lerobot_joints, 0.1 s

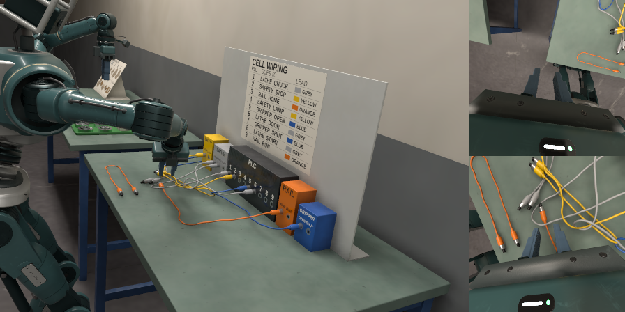R joints 94 52 -109 114 -84 47 -21, 430 -115 79, 11 48 -87, 98 -21 1, 28. L joints 151 76 -120 115 115 -111 40, 328 360 314, 0 0 -100, 0 -100 0, 28. Torso joints 407. Base. Camera -56 -1381 572, 48 83 -29, 88 -47 11
{"right_j1.pos": 93.8, "right_j2.pos": 52.1, "right_j3.pos": -108.6, "right_j4.pos": 114.1, "right_j5.pos": -83.9, "right_j6.pos": 46.6, "right_j7.pos": -21.2, "right_grip.pos": 25, "left_j1.pos": 150.6, "left_j2.pos": 75.9, "left_j3.pos": -119.7, "left_j4.pos": 115.1, "left_j5.pos": 115.4, "left_j6.pos": -110.6, "left_j7.pos": 40.1, "left_grip.pos": 25, "t1.pos": 406.7, "forward.pos": 0.0, "left.pos": 0.0, "turn_left.pos": 0.0}

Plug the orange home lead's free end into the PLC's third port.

{"right_j1.pos": 92.9, "right_j2.pos": 51.1, "right_j3.pos": -108.7, "right_j4.pos": 113.9, "right_j5.pos": -84.1, "right_j6.pos": 46.2, "right_j7.pos": -22.5, "right_grip.pos": 25, "left_j1.pos": 150.6, "left_j2.pos": 75.9, "left_j3.pos": -119.7, "left_j4.pos": 115.1, "left_j5.pos": 115.4, "left_j6.pos": -110.6, "left_j7.pos": 40.1, "left_grip.pos": 25, "t1.pos": 406.8, "forward.pos": -0.1, "left.pos": 0.0, "turn_left.pos": 0.0}
